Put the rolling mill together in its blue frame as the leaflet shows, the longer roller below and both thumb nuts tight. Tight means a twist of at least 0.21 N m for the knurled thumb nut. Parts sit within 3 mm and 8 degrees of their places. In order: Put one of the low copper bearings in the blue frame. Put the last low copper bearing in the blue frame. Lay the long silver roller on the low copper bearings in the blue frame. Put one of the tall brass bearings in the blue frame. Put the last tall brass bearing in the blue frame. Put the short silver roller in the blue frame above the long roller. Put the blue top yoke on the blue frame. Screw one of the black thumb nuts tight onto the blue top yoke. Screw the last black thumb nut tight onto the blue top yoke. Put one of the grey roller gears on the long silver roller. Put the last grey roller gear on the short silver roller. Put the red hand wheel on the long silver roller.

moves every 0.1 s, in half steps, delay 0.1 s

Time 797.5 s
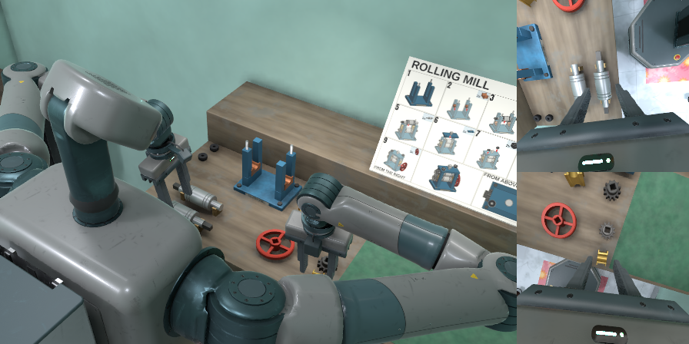C540 R539735444507598516591500458050e602675383 L457734500512599509446514417061e370666526

hold
hold
L502520502
L506540504
L508560504
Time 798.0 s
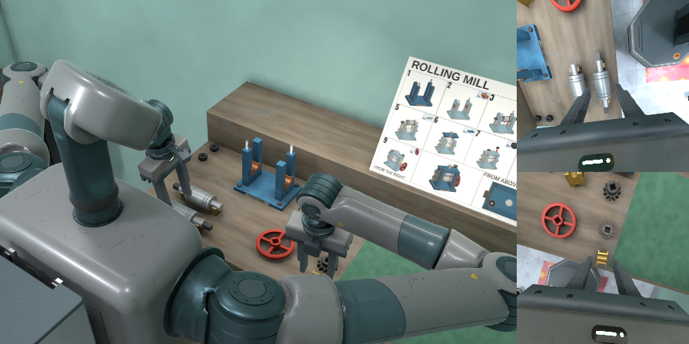C540 R539735444507598516591500458050e602675383 L457735500512599509444514418061e370667526

L508566502
L506558502
L504544500
L502526500
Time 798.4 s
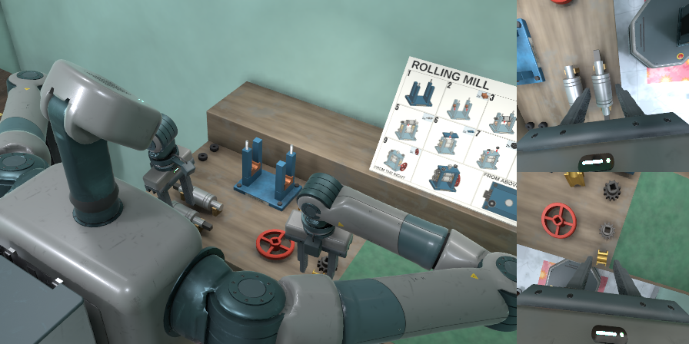C540 R539735444507598516591500458050e602675383 L458744501512599508445514418061e371673525

hold
hold
hold
hold
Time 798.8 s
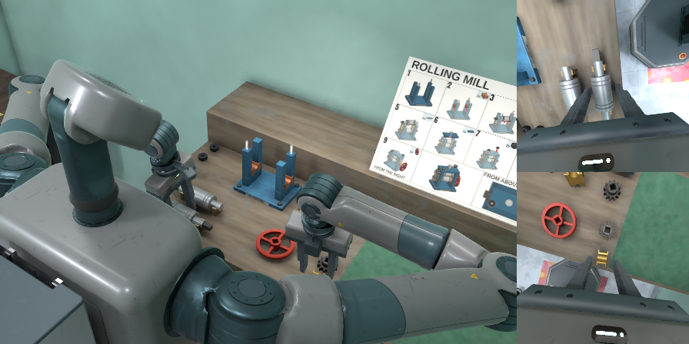C540 R539735444507598516591500458050e602675383 L459748502512599509445514418061e371675525

L498498498500500500460
L500498498500500500460
L500500498500500500460
L498500496500500500490
L498492496500500500490
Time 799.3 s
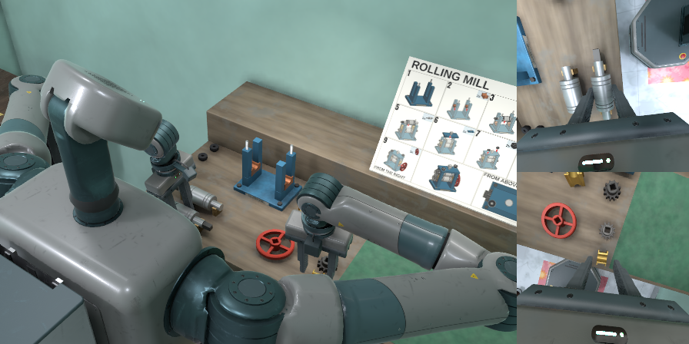C540 R539735444507598516591500458050e602675383 L459748502512599509445514418042e371675525

L498474496500500500490
L498452496e506468506
L498428496
L498424498
L498430498
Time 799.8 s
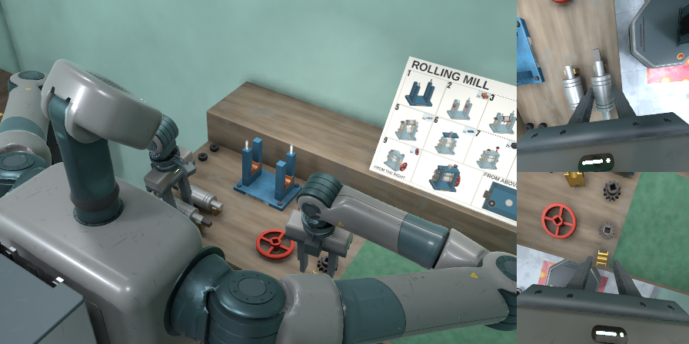C540 R539735444507598516591500458050e602675383 L459743502512599508444514418042e371671525

L498450498
L500468498
hold
hold
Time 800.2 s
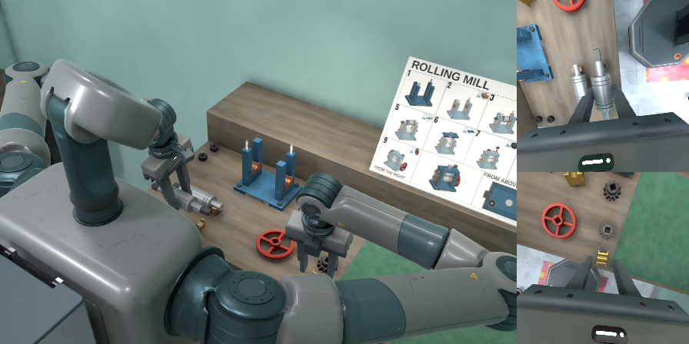C540 R539735444507598516591500458050e602675383 L458735502512599508445514418042e371666526

hold
L516478507
L533460515
L557436530
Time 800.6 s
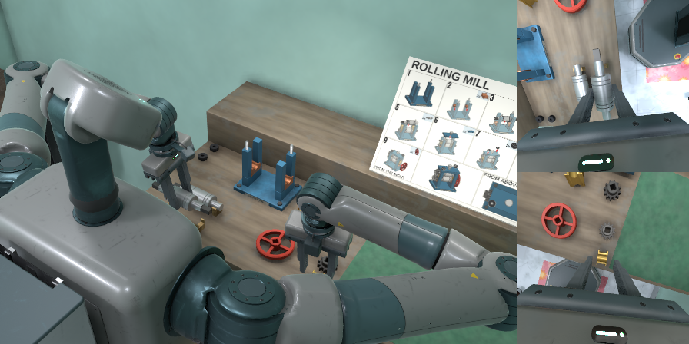C540 R539735444507598516591500458050e602675383 L459734502512599508445514418042e371666526

L572422539
L582414544
L586412544500500500500
L590414546e590456510
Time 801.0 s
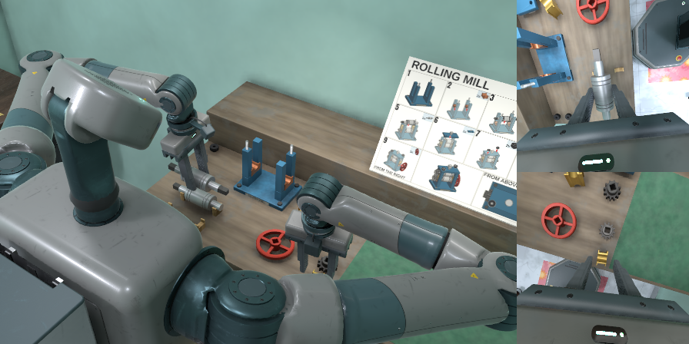C540 R539735444507598516591500458050e602675383 L471722509511599508444513418042e381661529

L594418550e590456508
L600428554e596464504
L606436557500500498500e604470501
L610452555500500500500e610480497
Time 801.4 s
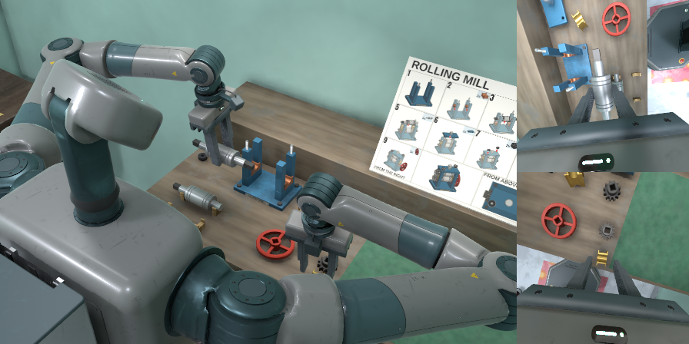C540 R539735444507598516591500458050e602675383 L485711517511599507444512418042e395653530

L612464555e610486493
L612474555e617486487
L608482553e609496485
L582508542e589508486
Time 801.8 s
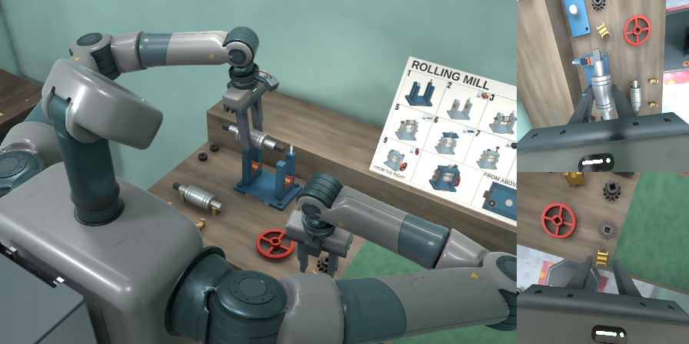C540 R539735444507598516591500458050e602675383 L506705528510599506444511418042e412650529

L553534526e556526490
L521552513e530534495
L506550506e514532499
L498532502500500500500e508522498
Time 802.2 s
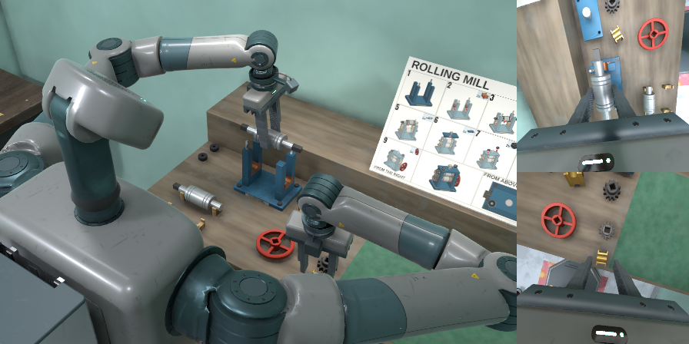C540 R539735444507598516591500458050e602675383 L515711533511599507444512418042e422652528

Le508516498
hold
hold
hold
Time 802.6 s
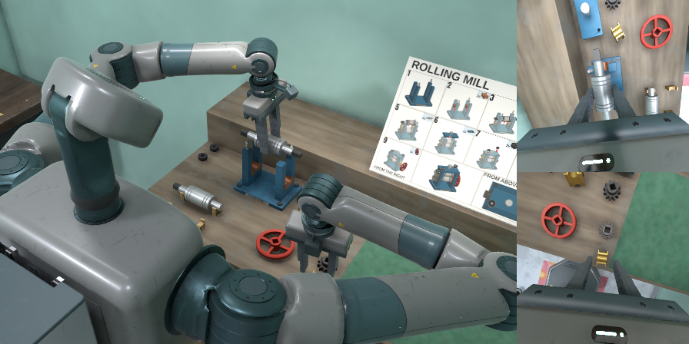C540 R539735444507598516591500458050e602675383 L515714533510599507444512418042e422655528

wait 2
L496512496502500504500
L494532496506500508500
L492556496507500512500
L490566498509500512500
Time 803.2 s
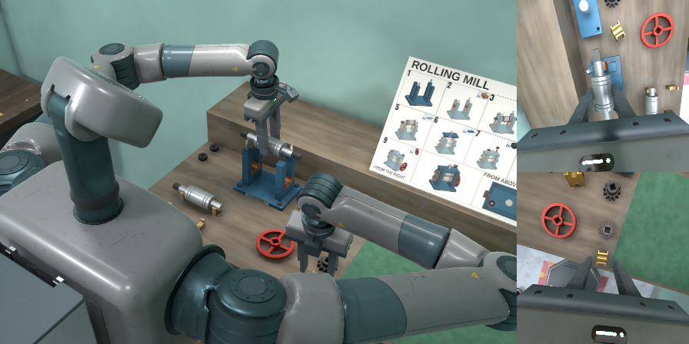C540 R539735444507598516591500458050e602675382 L515717533508599508444511418042e423656528

L490560500509500512500
L492550500508500510500
L496536496
L502526494
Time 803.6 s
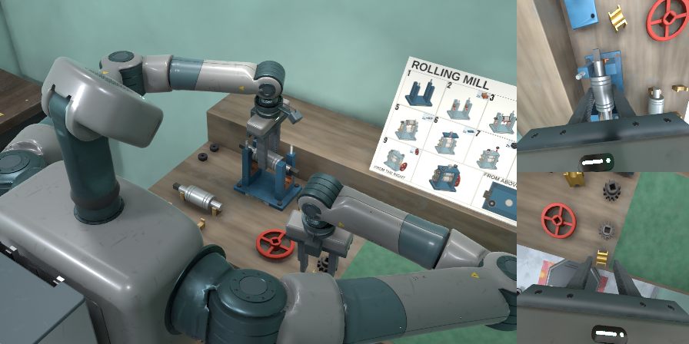C540 R539735444507598516591500458050e602675382 L514728533501599513443511418042e427660527

L506518492
L506516492500500498500
L502514496494500492500
L496514498491500484500
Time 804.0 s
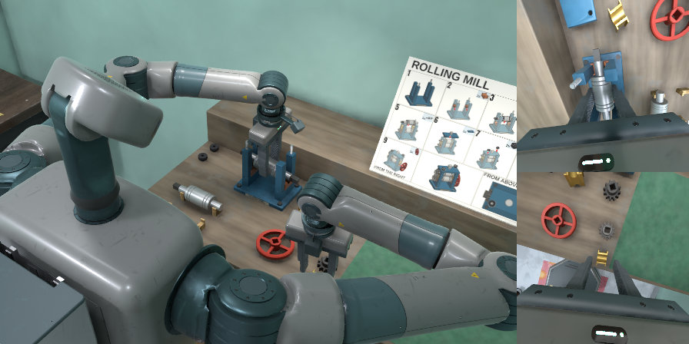C540 R539735444507598516591500458050e602675383 L515733533500599513443511419042e429663526

L494512500489502481500
L492510500491502484500
L494506498
L498502496
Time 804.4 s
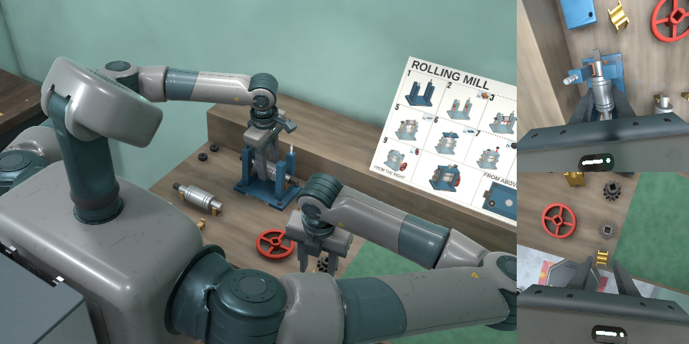C540 R539735444507598516591500458050e602675382 L514737533509599508444511418042e422667527

hold
hold
hold
L498500498500500500515
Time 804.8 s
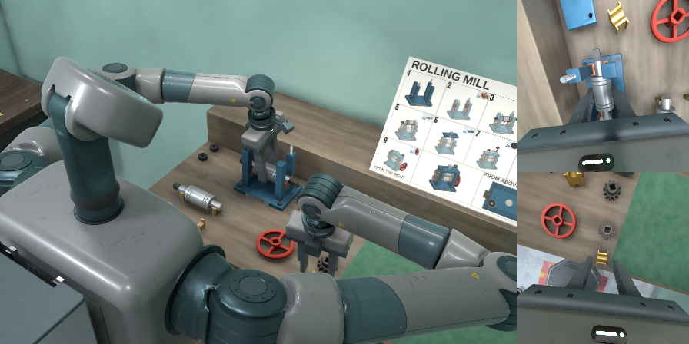C540 R539735444507598516591500458050e602675382 L515738533511599507444512418042e421668528

hold
L496502498
hold
L496498498
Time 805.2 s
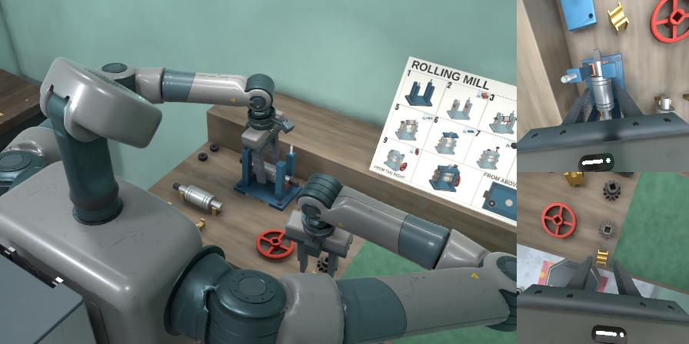C540 R539735444507598516591500458050e602675382 L515738533511599507444512418057e421668528

L494476496
L492450494
L492418494
L494394494e506442502
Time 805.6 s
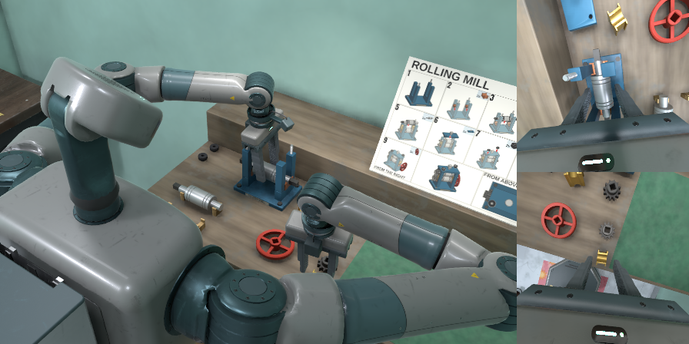C540 R539735444507598516591500458050e602675382 L514736533511599507444511418057e421666528

L498378496e512432501
L500378492498498500503
L512404460494490498500
L521442423490480494492
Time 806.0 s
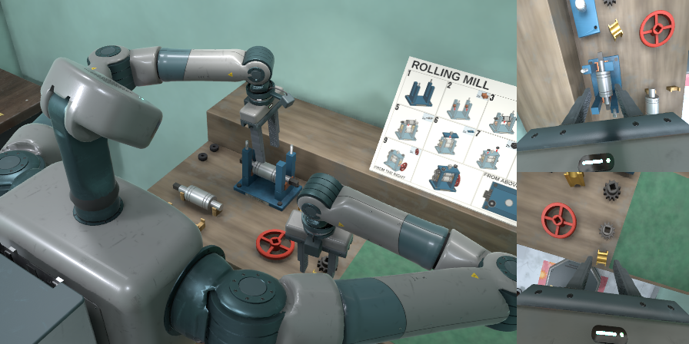C540 R539735444507598516591500458050e602675382 L514717532511599507444512418061e420656528

L531480393488474491500
L537502381486470489500
L545522382484468489500
L555540392484468489500
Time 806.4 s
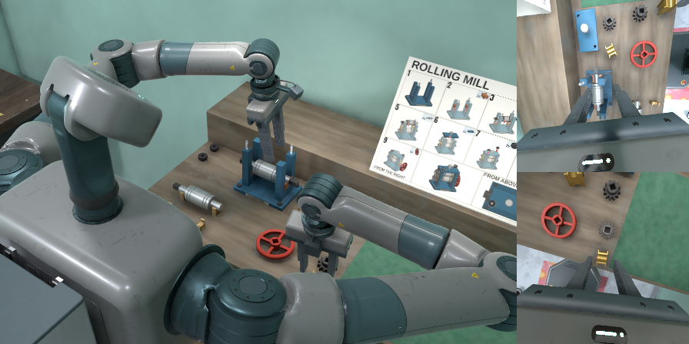C540 R539735444507598516591500458050e602675382 L518710518515599503456509411053e424653527

L565562421484468491500
L570580449486472491503
L561590473488478493500
L545592486492486494496
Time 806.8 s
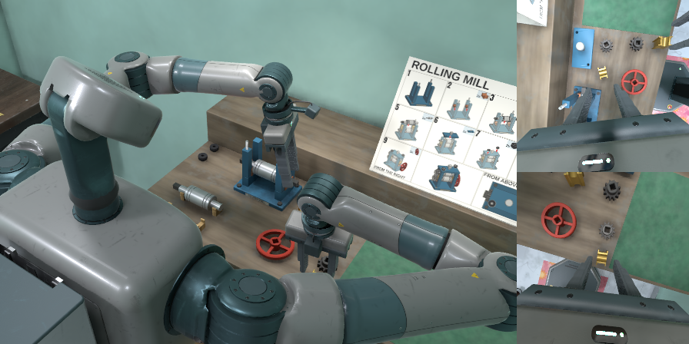C540 R539735444507598516591500458050e602674382 L527717504519598498471504404053e433661525

L524580493
L508566494
L502540496
hold
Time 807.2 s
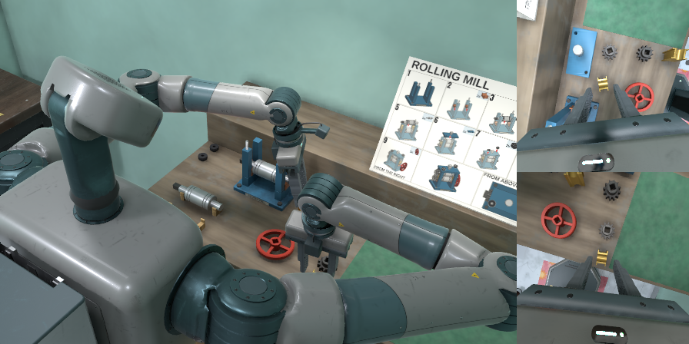C540 R539735444507598516591500458050e602674382 L535731502522597495479500402052e436670523

L498506498500500500500
hold
hold
hold
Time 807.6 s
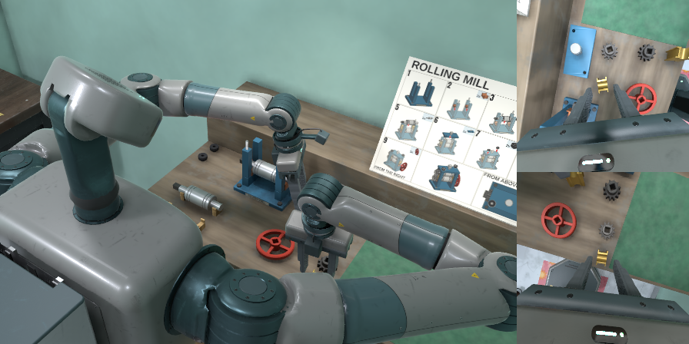C540 R539735444507598516591500458050e602674382 L535735502522597495479500402052e436671523

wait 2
L502514496
L506530494
L510544494500498500500
L512548497
L510542498
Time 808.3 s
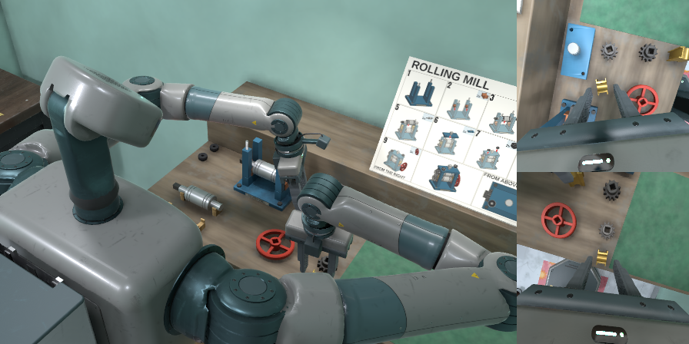C540 R539735444507598516591500458050e602675382 L536739501522597495479500402052e438674522

L508534496
hold
hold
L498502498
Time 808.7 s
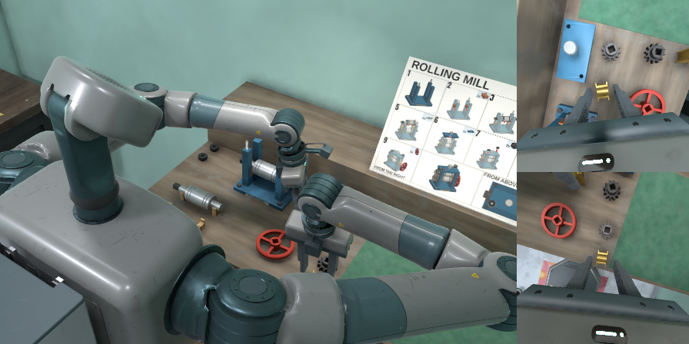C540 R539735444507598516591500458050e602674382 L538745501522597495480500402052e439677521

hold
hold
hold
L498500498500500500460
L498500498500500500460
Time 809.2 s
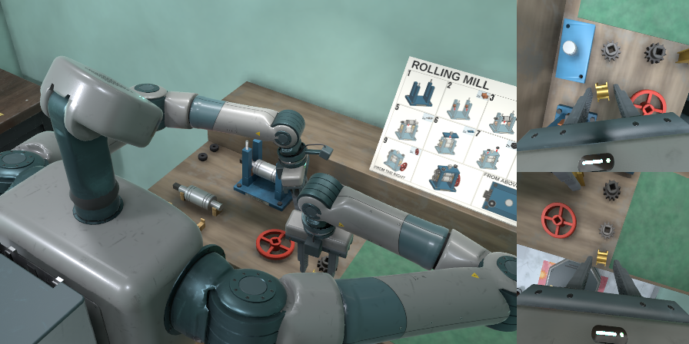C540 R539735444507598516591500458050e602674382 L538746501522597495480500402052e439677521

L498500498500500500460
L498500498500500500490
L498496498500500500490
L498474500500500500490
L498450500
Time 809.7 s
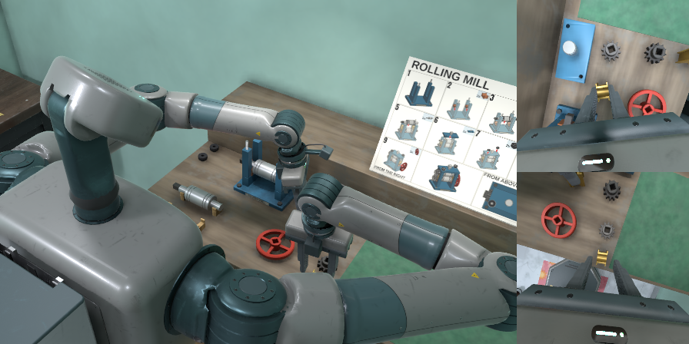C540 R539735444507598516591500458050e602674382 L538746501522597495480500402027e439677521

L498432500
L498434500e508464504
L498454498e508472502
hold
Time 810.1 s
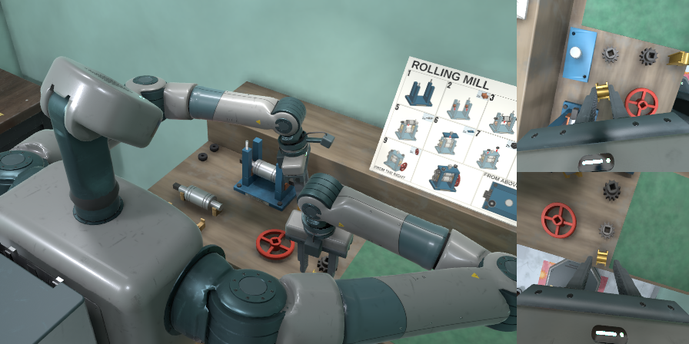C540 R539735444507598516591500458050e602675382 L538736501522597496480500402027e439672521

hold
hold
hold
L486476503500492500500
L474452511500482500500
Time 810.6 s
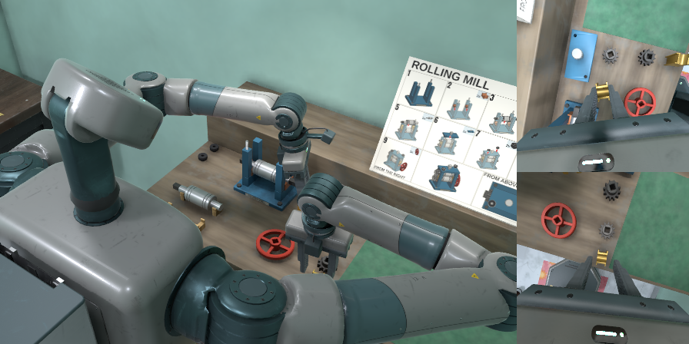C540 R539735444507598516591500458050e602675383 L538734501522597495480500402027e440670522

L455420518500468502500
L443402524500460502500
L437390525500454504500
L437386529500452504500
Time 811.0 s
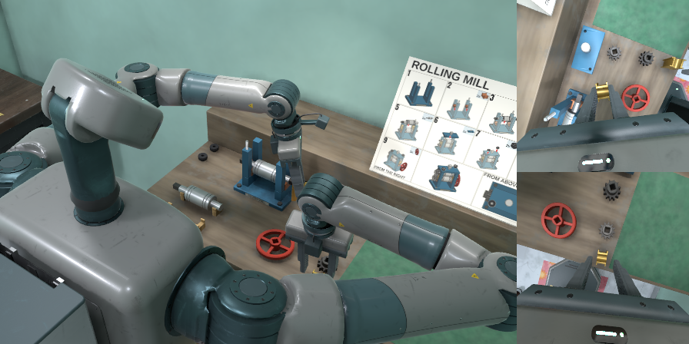C540 R539735444507598516591500458050e602675383 L533724503522598499494500400027e435664524

L437388529500452504500
L438392535500452504500
L440406541500452502500
L444422550500452502500
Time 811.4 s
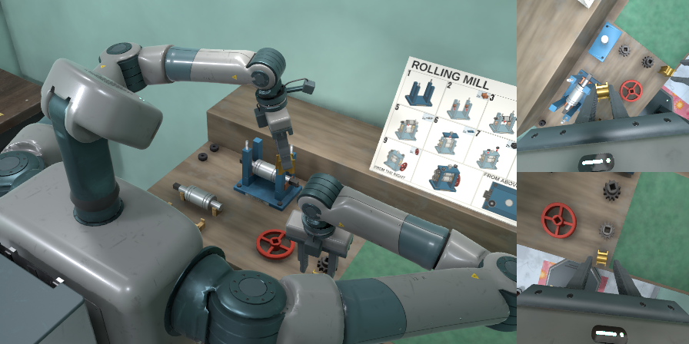C540 R539735444507598516591500458050e602675383 L522706509520598504522500402027e427653527

L449444558500452500500
L455462564500452500500
L459480570502450500500
L461490574502450498500
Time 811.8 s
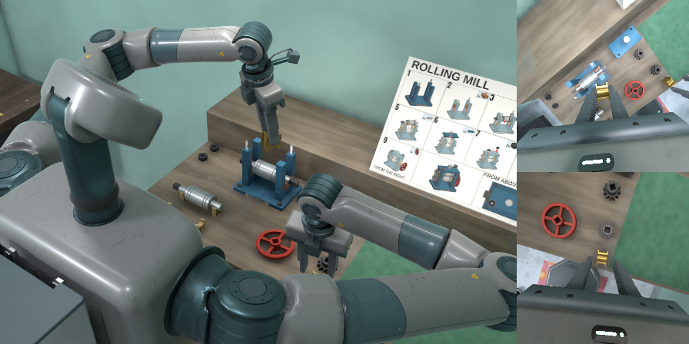C540 R539735444507598516591500458050e602675383 L514696518517598509548500412027e420647528

L463498576502452498500
L463500576502452498500
L465508575502454498500
L469518567504458498500
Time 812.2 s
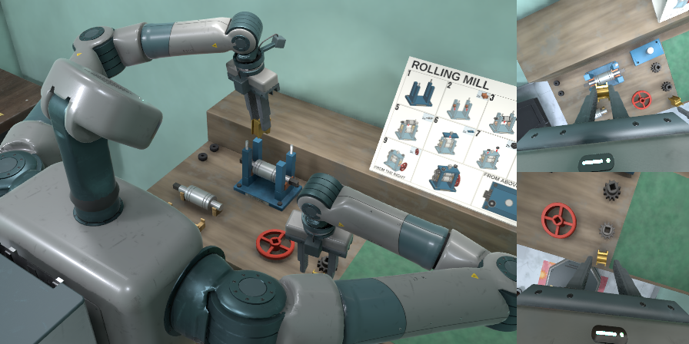C540 R539735444507598516591500458050e602675383 L509695529515598514568500426027e415646529

L478542547502472498500
L487562525502484500500
L494568510
L498562500e506532500
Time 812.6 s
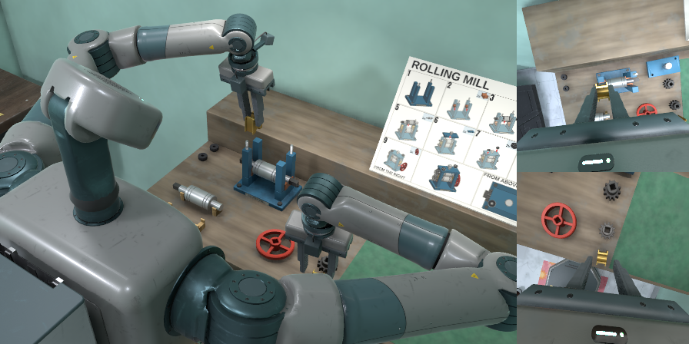C540 R539735444507598516591500458050e602675383 L504701540512598518582500443027e411649529

L498538498
hold
L498502498
hold
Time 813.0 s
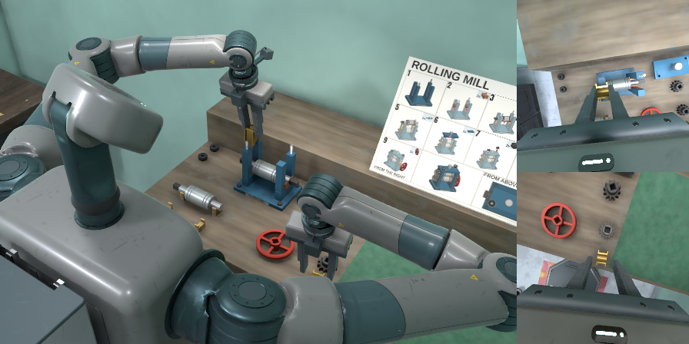C540 R539735444507598516591500458050e602675383 L504709540512598518583500444027e411653530

hold
hold
L498504498
L496512496500500498500
L496518496
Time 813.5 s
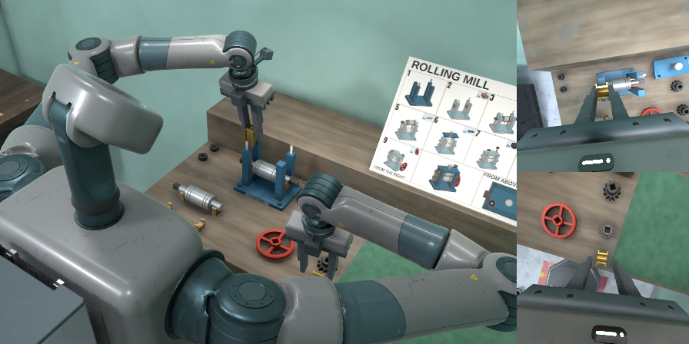C540 R539735444507598516591500458050e602675383 L504709540512598518583500444027e411653530

L496522496
L496532498
L496546498e506522502
L498556498
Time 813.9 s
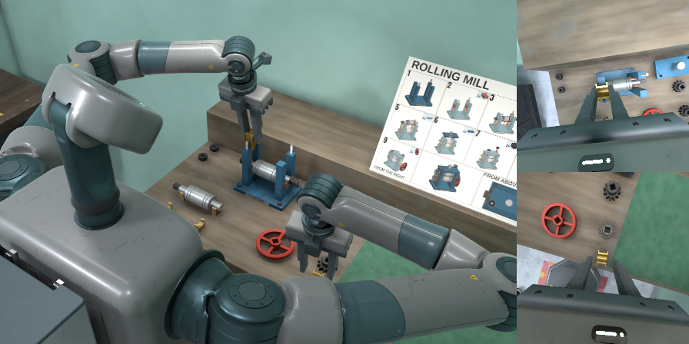C540 R539735444507598516591500458050e602675383 L504712540513598518583500444027e410655530

L498556498
L496556500
L496552500
L496544498
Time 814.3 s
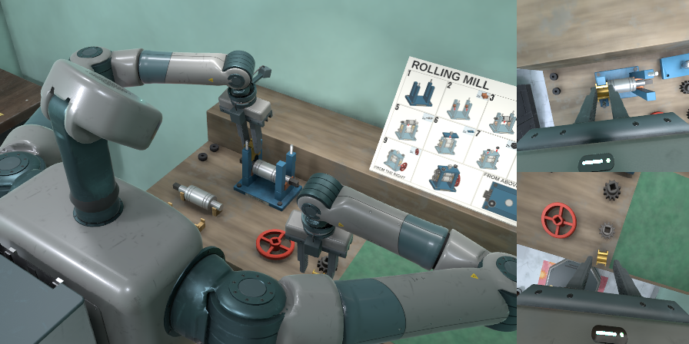C540 R539735444507598516591500458050e602675383 L503722540512598518583500444027e409659530

L496532498
L496520498
hold
hold
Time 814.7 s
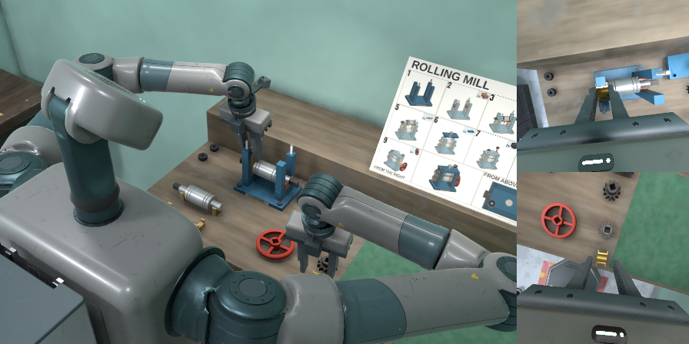C540 R539735444507598516591500458050e602675383 L503729540513598518583500444027e409663530

hold
hold
L498504498500500502516
hold
L498502498
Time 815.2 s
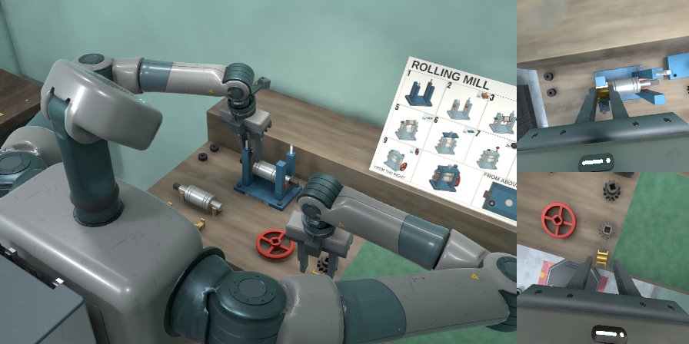C540 R539735444507598516591500458050e602675383 L503729540513597518583500444035e409663530

hold
R498502498 L498494498
R496516502 L498474498
R496532506498502500500 L498448498
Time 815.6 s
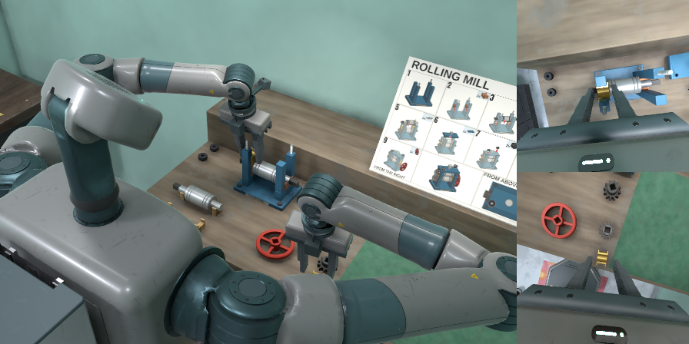C540 R539735444507598516591500458050e602675383 L503729540512598518583500444043e409663530

R496546508 L500418498
R496550506 L500400498
R498544504 L500404498
R498534502 L498422496
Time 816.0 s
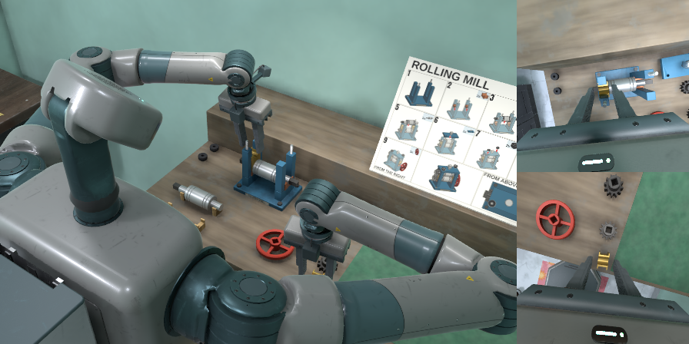C540 R539741445507599515590500457050e601679384 L503718540512598518583500444043e409657530

R500520500 L498454496
L498478498
hold
L498498498
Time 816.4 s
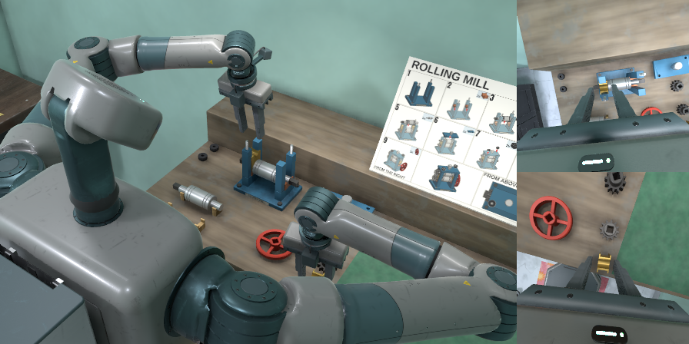C540 R539745445507599515590500457050e600682383 L503709540512598518583500444043e410652530

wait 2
R498500500500500500460
R498500500500500500460
R498500500500500500460
R498500498
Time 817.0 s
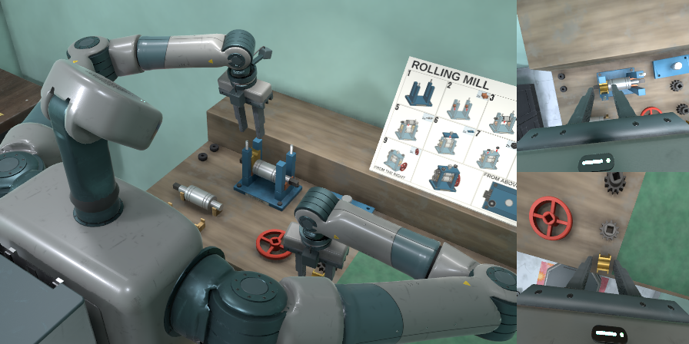C540 R539746446507599515590500457050e600682383 L503708540512598518583500444043e410652530

hold
R498500498500500500464
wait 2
R498486498
R498464498
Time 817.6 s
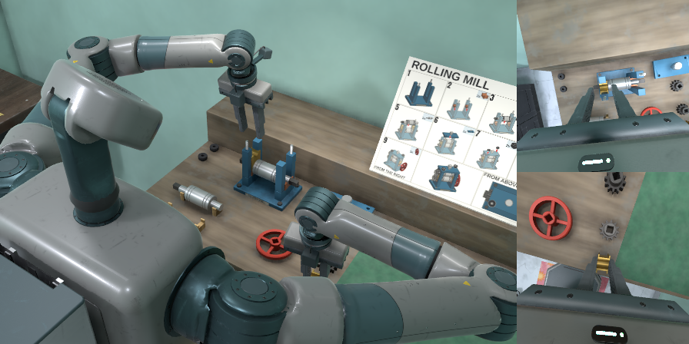C540 R539746445507599515590500457026e600682383 L503708540512598518583500444043e410652530

R498442498
R498436498e506460510
R500444500e506462508
hold
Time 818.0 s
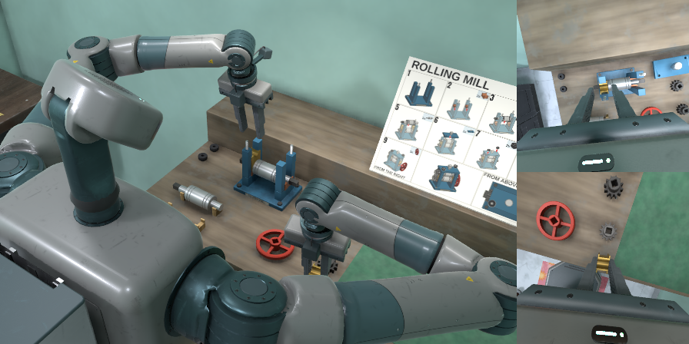C540 R539740445507599515590500457026e601678384 L503708540512598518583500444043e410652530

R498484498
hold
hold
hold
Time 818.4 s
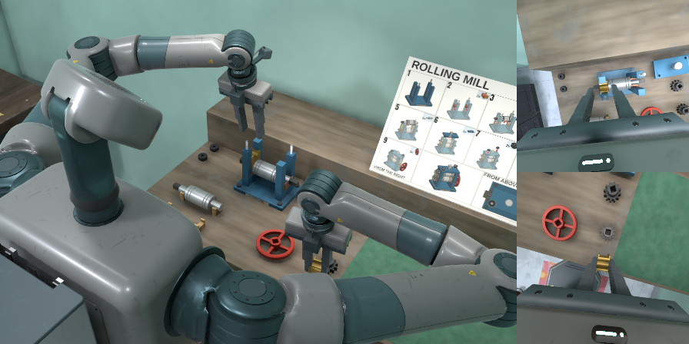C540 R539735445507599515590500457026e601675385 L503708540512598518583500444043e410652530

R495488524 L486506489502508500505
R490476550502502500500 L475516483504518500512
R484462583500504500500 L459526472508530500500
R478454603500506500500 L447532468510538500504
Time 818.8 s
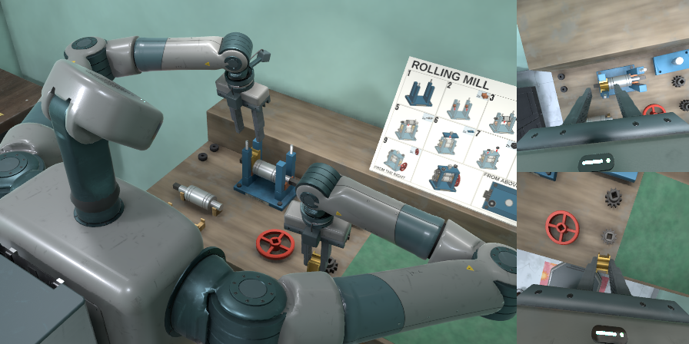C540 R538733450507599515590500457026e600674387 L501710538513597519580501439055e408653530

R475448619500508498500 L442536459512544503500
R475446623502508498500 L440538455514544505500
R476444627502508498500 L440540453514544505500e446516500
R478444627502506500500 L440540455514544505500
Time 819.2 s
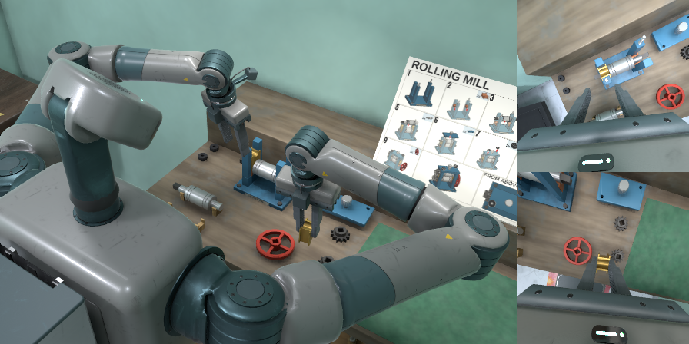C540 R535726467508599514589499454026e594670404 L493715533516596522565506424059e398656530

R478442627502506500500 L440538457514546507500
R476444627502506500500 L440538457514546507505
R476444627502508500500e432462591 L442536459516544507500
R476448629502508500500e428460587 L444538458516544507497
